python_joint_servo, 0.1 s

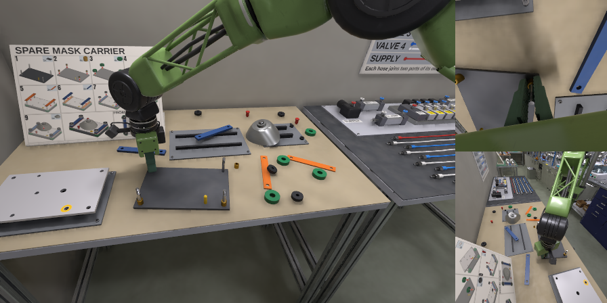R joints -17 61 63 0 56 -45, 1049 301 8, 0 0 -100, 88 -48 0, 12. Torso joints 641. Base. Camera 577 558 446, 51 -64 -58, -75 -65 6
arm.servo_j([-0.296, 1.063, 1.095, 0.000, 0.986, -0.780])
arm.gripper.move(0.012)
torso.move(0.641)
base.move(0.000, 0.000, 0.000)

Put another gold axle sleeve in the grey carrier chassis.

arm.gripper.move(0.026)
